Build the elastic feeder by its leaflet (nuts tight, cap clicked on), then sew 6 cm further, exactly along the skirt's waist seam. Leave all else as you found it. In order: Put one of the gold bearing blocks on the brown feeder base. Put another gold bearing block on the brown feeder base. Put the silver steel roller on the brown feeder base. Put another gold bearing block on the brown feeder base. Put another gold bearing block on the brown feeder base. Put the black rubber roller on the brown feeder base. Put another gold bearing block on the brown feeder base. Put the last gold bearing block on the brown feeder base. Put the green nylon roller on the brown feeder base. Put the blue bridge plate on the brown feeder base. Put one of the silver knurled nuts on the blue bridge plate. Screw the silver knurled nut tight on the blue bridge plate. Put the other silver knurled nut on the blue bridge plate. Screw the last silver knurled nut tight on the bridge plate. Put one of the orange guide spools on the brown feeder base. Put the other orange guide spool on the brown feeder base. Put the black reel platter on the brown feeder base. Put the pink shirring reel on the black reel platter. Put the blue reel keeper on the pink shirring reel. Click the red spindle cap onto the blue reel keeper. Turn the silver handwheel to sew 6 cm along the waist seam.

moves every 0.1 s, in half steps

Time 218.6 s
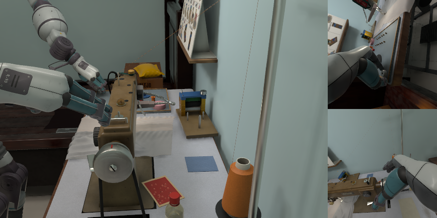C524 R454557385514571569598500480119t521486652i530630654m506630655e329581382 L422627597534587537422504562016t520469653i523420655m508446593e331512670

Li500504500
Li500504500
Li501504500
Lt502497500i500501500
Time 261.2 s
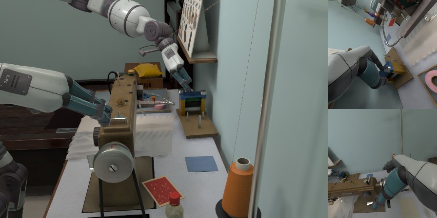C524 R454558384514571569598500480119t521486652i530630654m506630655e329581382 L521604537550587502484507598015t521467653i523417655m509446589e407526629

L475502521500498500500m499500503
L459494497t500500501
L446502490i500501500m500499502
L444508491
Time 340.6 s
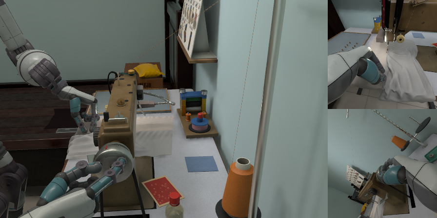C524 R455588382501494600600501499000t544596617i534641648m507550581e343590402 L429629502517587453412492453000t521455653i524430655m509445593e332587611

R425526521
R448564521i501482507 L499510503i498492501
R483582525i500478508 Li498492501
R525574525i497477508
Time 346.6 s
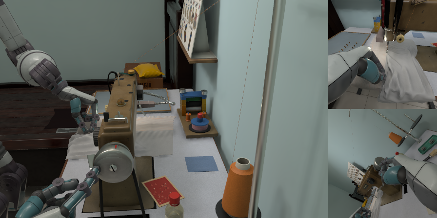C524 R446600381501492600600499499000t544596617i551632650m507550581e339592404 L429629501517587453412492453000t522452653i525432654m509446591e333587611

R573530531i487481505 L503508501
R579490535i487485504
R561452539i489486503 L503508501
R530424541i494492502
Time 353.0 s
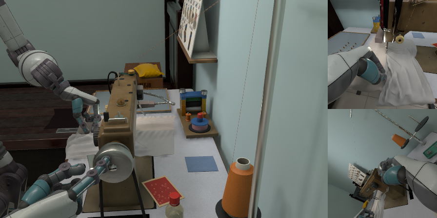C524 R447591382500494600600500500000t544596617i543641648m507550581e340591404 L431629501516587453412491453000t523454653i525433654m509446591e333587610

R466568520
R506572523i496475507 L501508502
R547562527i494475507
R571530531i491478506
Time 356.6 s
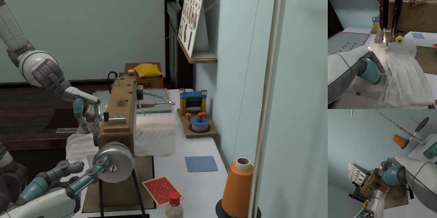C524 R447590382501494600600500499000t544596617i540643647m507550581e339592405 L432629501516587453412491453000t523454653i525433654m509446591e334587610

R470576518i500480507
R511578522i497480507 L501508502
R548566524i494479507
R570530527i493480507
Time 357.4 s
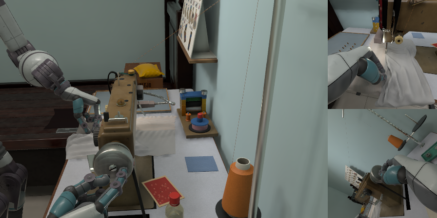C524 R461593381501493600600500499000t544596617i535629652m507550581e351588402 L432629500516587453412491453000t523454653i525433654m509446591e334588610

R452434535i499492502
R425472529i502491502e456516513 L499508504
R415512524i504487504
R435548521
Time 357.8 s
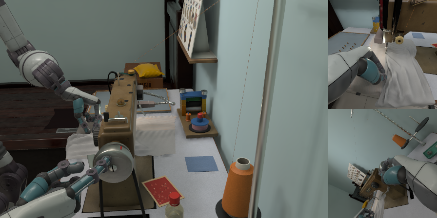C524 R447590382501494600600500499000t544596617i540644646m507550581e340592405 L432629501516587453412491453000t523454653i525433654m509446591e334588610

R468574519i500482507
R513576521i497481507 L499508504
R552562525i494480507
R573526529i493480506
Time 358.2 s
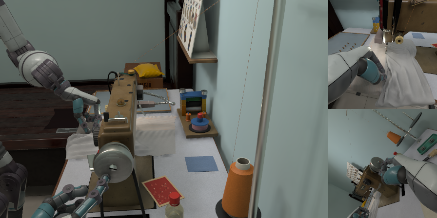C524 R451603381500492600600498499000t544596617i545634650m507550581e344591404 L432629500517587453412492453000t523454653i525432654m509446591e334588610

R578488533i491484505
R560452535i491487504
R529424537i493490502 L501510504
R489428537i497491502
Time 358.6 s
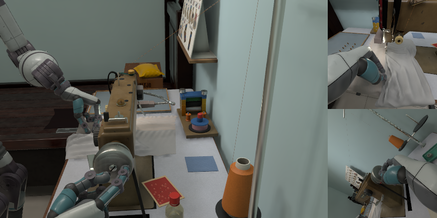C524 R461592382501493600600500499000t544596617i534631651m507550581e351589403 L432629500516587453412491453000t523454653i525433654m509446591e334588610

R452450533i499492502
R447474530i500489504
R467488528i501485506
Ri501483507
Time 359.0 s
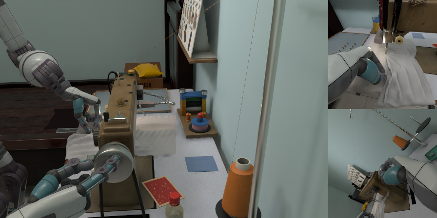C524 R453588383501494600600500499000t544596617i535644646m507550581e344591405 L432629500516587453412491453000t523454653i525433654m509446591e334588610

Ri502481507
Ri502480508
Ri502478508
R478506524i503477508 L499508503
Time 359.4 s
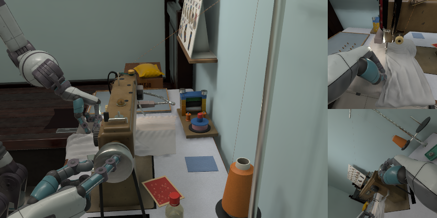C524 R453588383501493600600501499000t544596617i537644647m507550581e344591405 L432629500516587453412491453000t523454653i525433654m509446591e334588610

R450518521i503476508
R446542520i502474508
R465568520i499473508
R503574522i496473508
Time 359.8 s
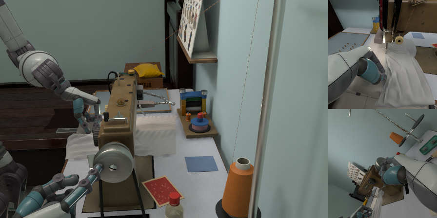C524 R445598382501493600600499499000t544596617i550639648m507550581e339592406 L432629500517587453412492453000t523454653i525432654m509446591e334588609

R544562525i493473508
R571528529i489475507
R578490537i488481505 L501506504
R560452541i489484503 Le506498500
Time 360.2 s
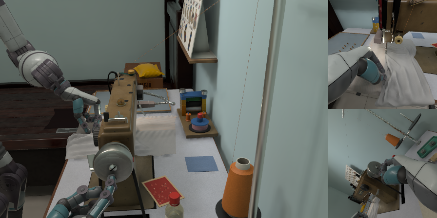C524 R458601380502491600600498498000t544596617i542617654m507550581e350589403 L432629500516587454412492453000t522453653i525432654m509446591e334588609

R529426543i492490502 L501508504
R489420544i495493501
R449432542i500494501
R426470537i501493501
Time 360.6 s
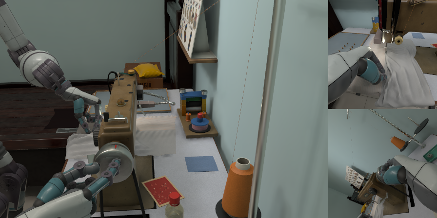C524 R454588382502494600600502498000t544596617i532634650m507550581e345590404 L432629500516587453412491453000t523454653i525433654m509446591e335587610

R420510531i504491503 L498506507
R437548527i503488504e480506504
R468574525i502483506
R511578526i500481507
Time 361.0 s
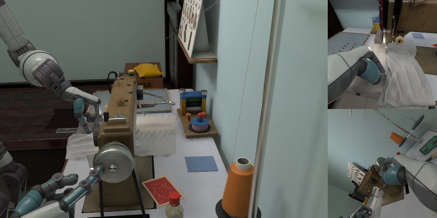C524 R445598382501493600600499499000t544596617i545642647m507550581e338593407 L432629501517587453412491453000t523454653i525432654m509446591e335587610

R549566528i496480507
R573530529i495480507
R582488530i491483506 L501508502
R563450532i491487504
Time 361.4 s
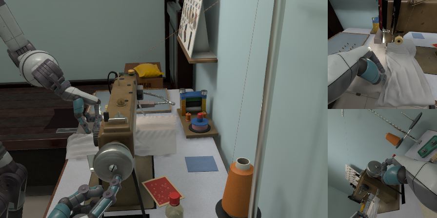C524 R459601381501491600600498499000t544596617i542628652m507550581e350589403 L432629500517587454412492453000t522454653i525432654m509446591e335587610

R531422536i492490503 L501508502
R489422535
R447436532i500491503
R423470528i503490503
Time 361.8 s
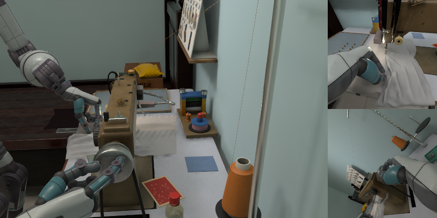C524 R455588382501494600600501499000t544596617i534641648m507550581e346590404 L433629500516587453412491453000t522454653i525433654m509446591e335587610

R415508524i504486505
R435546521i501483506
R469576521i500480507
R512580523i497479508
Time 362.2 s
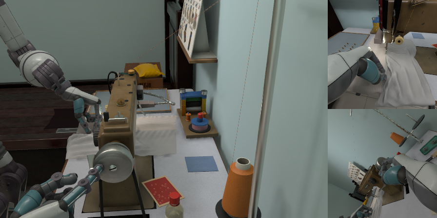C524 R445598382501493600600499499000t544596617i546642647m507550581e338592406 L432629500517587453412491453000t523454653i525432654m509446591e335587609

R549568526i494478508 L501506504
R571532531i492478507
R580490537i491481505
R561450539i491484504
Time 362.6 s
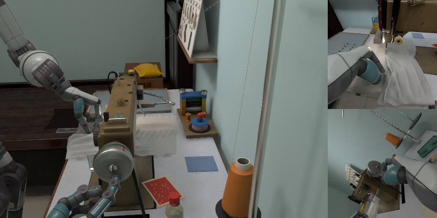C524 R458601381502491600600498498000t544596617i542626652m507550581e350589404 L432629500516587454412492453000t522454653i525432654m509446591e335587609

R532424540i493490503
R490420539i496493502
R449432536i499493502
R423470530i499489503e458512508 L500506506
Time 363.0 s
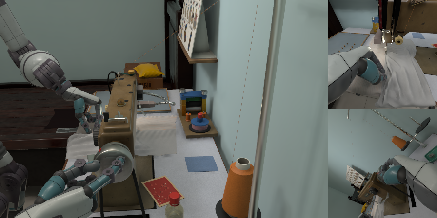C524 R454587383502494600600501498000t544596617i533641647m507550581e346591405 L433629500516587453412491453000t523454653i525433654m509446591e335587609

R418510525i501483506
R438548523i501480507
R467576521i500475509
R508578523i499474509
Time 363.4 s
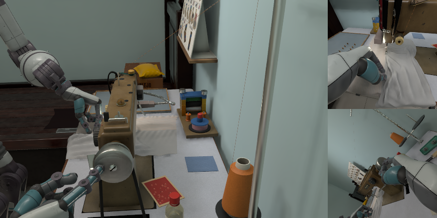C524 R444598382501493600600498499000t544596617i544643646m507550581e338593407 L433629500517587453412491453000t523454653i525432654m509446591e335587609

R549566526i495473509
R571530529i493475507
R578490531i490480506
R560454535i490485504
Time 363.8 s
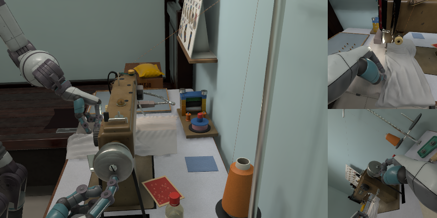C524 R458601381502491600600498498000t544596617i540622653m507550581e350589404 L433629500517587454412492453000t522454653i525432654m509446591e335587609

R530426539i494490503 L501508502
R490422539i498497501
R453434537i501495501
R428468532 L499508504
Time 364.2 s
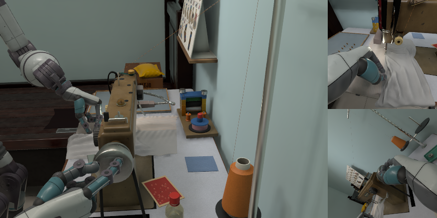C524 R454588382502494600600501498000t544596617i532639648m507550581e346590405 L433629500516587453412491453000t523454653i525433654m509446591e335587609

R420508526i503487504
R438548523i503482506
R470576523i502480507
R513578525i500479507 L499506504
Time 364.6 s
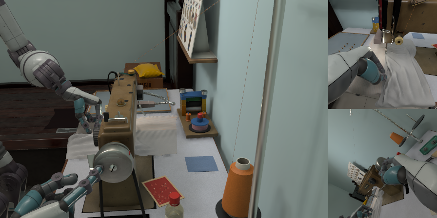C524 R445598382501493600600499499000t544596617i545642647m507550581e338592407 L433629500517587453412491453000t523454653i525432654m509446591e335587609

R552564529i496479507
R574530532i493480507
R582490536i491482506
R561452539i491485505
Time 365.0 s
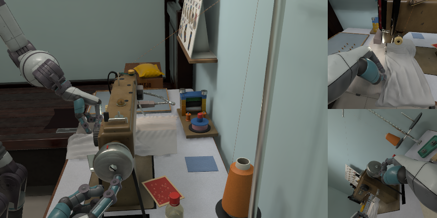C524 R459601381502491600600498498000t544596617i543629652m507550581e350589404 L433629500517587454412492453000t522454653i525432654m509446591e335588609

R528424541i492489503 L503508503
R485428539
R447446532i500490503e470510504
R444470529i500487504e474508504
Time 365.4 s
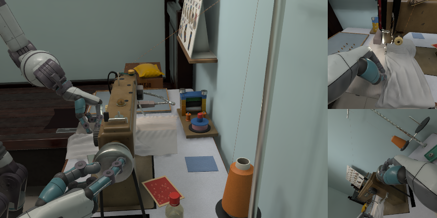C524 R455589383502494600600501498000t544596617i536642647m507550581e347591405 L433629500516587453412491453000t523455653i525433654m509446591e336588609

R467486528i500482506
Ri500479507 L499506504
Ri501478507
Ri501477508
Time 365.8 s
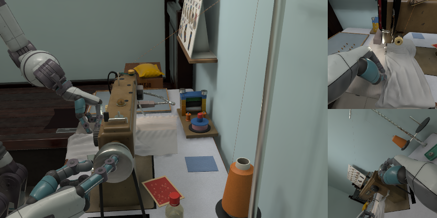C524 R453588382501493600600501499000t544596617i537642647m507550581e344591406 L433629500516587453412491453000t523454653i525433654m509446591e336588609

R479506526i501476508
R450518521i502475508
R446540520i501471509
R465564522i498470509
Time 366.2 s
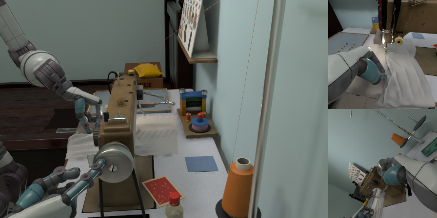C524 R445594382501493600600500499000t544596617i546642647m507550581e339593407 L433629500516587453412491453000t523454653i525433654m509446591e336588609

R504570524i495470509
R545562529i491471508
R570532534i488476506
R580494539i488480504
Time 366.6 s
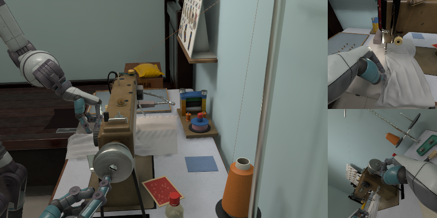C524 R455603381502491600600498498000t544596617i545622653m507550581e347590405 L433629500517587454412492453000t522453653i525432654m509446591e336588609

R564456540i488483503
R533428542i492486502
R491420543i497492501
R452428541i501493501 L500506506
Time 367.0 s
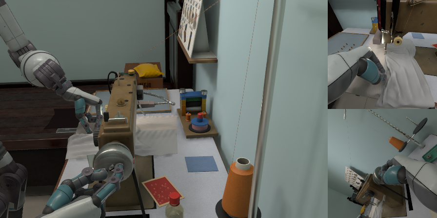C524 R459590381502494600600501498000t544596617i531624652m507550581e350589404 L434629500516587453412491453000t522454653i525432654m509446591e336588609

R426464537i503495502
R415506530i505493502
R435546528i505490504
R466574526i503484505
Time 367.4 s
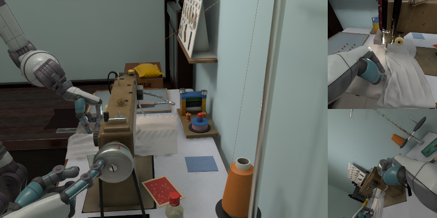C524 R445593382501494600600500499000t544596617i542642647m507550581e339593407 L433629500516587453412491453000t523454653i525432654m509446591e336588609

R509578527i501482507
R548564530i497481507 L501508504
R572530533i495481506
R581494534i493485505
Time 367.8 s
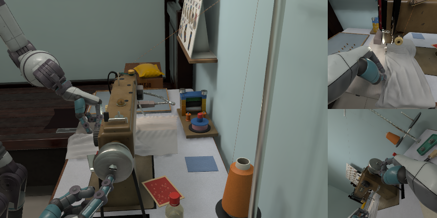C524 R455603381502491600600498498000t544596617i547630651m507550581e347590405 L433629500517587454412492453000t522454653i525432654m509446591e336588609

R564456536i492488504
R532426538i493492503 L503508503
R489422537i494492502e495504504
R451434531i496491502e470510506
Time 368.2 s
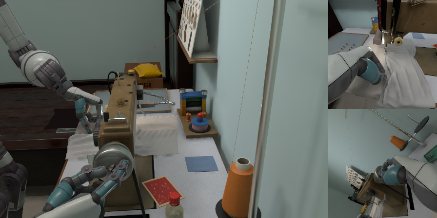C524 R458590382502493600600501498000t544596617i536636650m507550581e350590405 L434629500516587453412491453000t523454653i525433654m509446591e336588609

R429468528i499491503e457512504
R421508522i500486505e456510502
R437548521e472504499
R469574521i499479507e499498492
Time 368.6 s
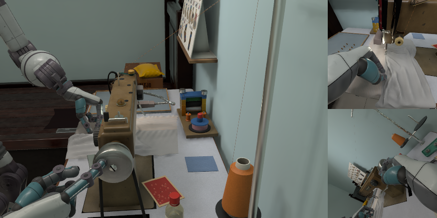C524 R445593382501494600600499499000t544596617i542645646m507550581e339593407 L434629500516587453412491453000t523454653i525433654m509446591e336588609

R510578524i497478508e531488486
R549566528
R573528531i493480507
R580490532i490482506 L503508501
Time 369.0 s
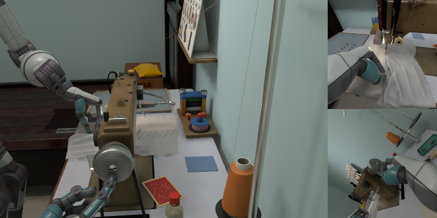C524 R455603381501491600600498498000t544596617i544631651m507550581e348590405 L434629500517587453412492453000t522454653i525432654m509446591e336588609

R562454534
R531428536i493489503
R488426533i496492502
R449438530i499489503
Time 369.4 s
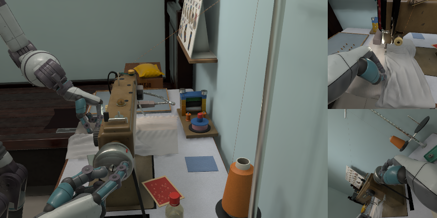C524 R459590382501493600600501499000t544596617i533636650m507550581e351589405 L434629500516587453412491453000t523454653i525433654m509446591e336588609

R424470525i500489503
R418508521i502484505
R437548521
R469576521i501479507
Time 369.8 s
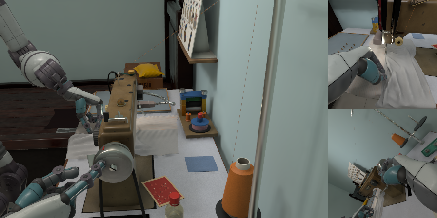C524 R445594382501494600600499499000t544596617i541643647m507550581e340592407 L434629500516587453412491453000t523454653i525433654m509446591e336588609

R509578522i499478507
R548564524i496478507
R570530527i494479506
R578490533i491483505
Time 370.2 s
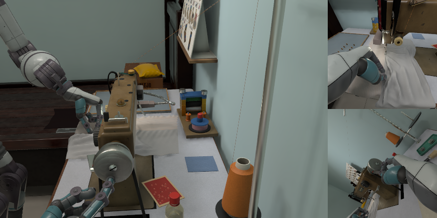C524 R455603381501492600600498499000t544596617i544628651m507550581e348590404 L434629500517587453412492453000t523454653i525432654m509446591e336588609

R560452535i491486504
R531426536i494492503
R491422537i498493502
R451432535i500493502
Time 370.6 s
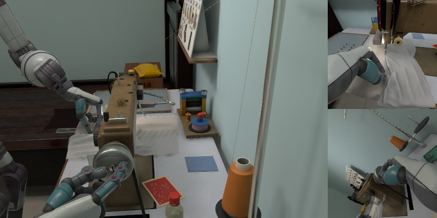C524 R458590382501494600600501499000t544596617i533635650m507550581e350589404 L434629500516587453412491453000t522454653i525433654m509446591e336588609

R425470529i502491503e457516510
R417510523i503486505e457514510
R435548519i503483506e473506502
R468574519i502480507
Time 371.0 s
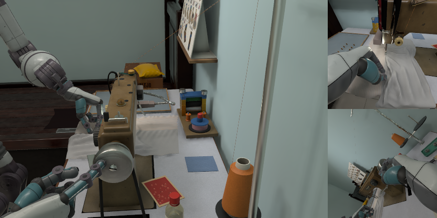C524 R445594382501494600600500499000t544596617i542644647m507550581e340593408 L434629500517587453412491453000t523454653i525433654m509446591e336588609

R511578522i499479508
R550564524i495478507 L501508504
R573530529i493479507
R578490533i492482505
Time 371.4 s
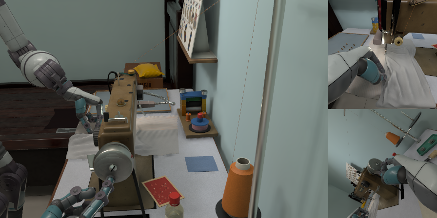C524 R455603381501492600600498499000t544596617i546628652m507550581e349590405 L434629500517587453412492453000t522454653i525432654m509446591e336588609

R561452537i493487503
R534424539i494489502
R494426538i495493502 L501508504
R452446533i499495502
